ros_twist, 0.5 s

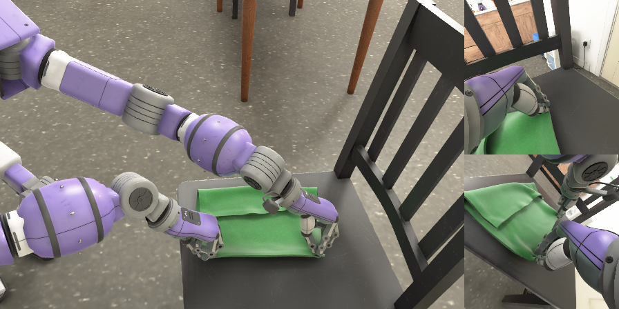R 680 192 493, 15 -10 -98, 68 74 3, 0, tips 16 45 122, 24 58 126, 6 52 123, -10 43 56. L 869 353 491, 31 -20 -93, -74 -66 -11, 0, tips 14 -37 125, 23 -44 123, 6 -52 127, -10 -42 56. Camera 980 -135 1221, -41 58 -70, 80 60 2

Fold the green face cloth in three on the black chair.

right_twist: {linear: {x: -0.021, y: 0.035, z: 0.044}, angular: {x: -0.11, y: -0.38, z: 0.22}}
right_gripper: {position: 0.000}
right_thumb: {thumb_x: 0.001, thumb_y: 0.002, thumb_z: -0.001}
right_index: {index_x: 0.000, index_y: 0.000, index_z: 0.000}
right_middle: {middle_x: -0.001, middle_y: -0.002, middle_z: 0.000}
right_ring: {ring_x: 0.000, ring_y: 0.000, ring_z: 0.000}
left_twist: {linear: {x: -0.037, y: 0.022, z: 0.057}, angular: {x: -0.11, y: -0.27, z: -0.26}}
left_gripper: {position: 0.000}
left_thumb: {thumb_x: 0.001, thumb_y: -0.007, thumb_z: -0.004}
left_index: {index_x: 0.000, index_y: 0.000, index_z: 0.000}
left_middle: {middle_x: 0.001, middle_y: 0.003, middle_z: -0.002}
left_ring: {ring_x: 0.000, ring_y: 0.000, ring_z: 0.000}
